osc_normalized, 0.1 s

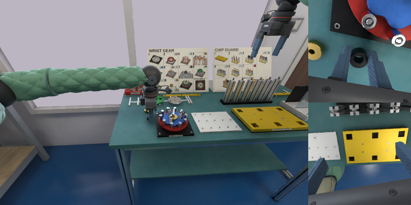R 613 -643 298, 0 0 -100, 0 -100 0, 110. L 624 -120 27, 0 0 -100, -98 17 0, 27. Base. Camera 147 -26 425, 82 -19 -54, -23 -97 0

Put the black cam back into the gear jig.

[0.000, 0.000, 0.000, 0.000, 0.000, 0.000, -1.00, 0.001, 0.001, 0.059, 0.000, 0.000, 0.000, 0.73, 0.000, 0.000, 0.000]
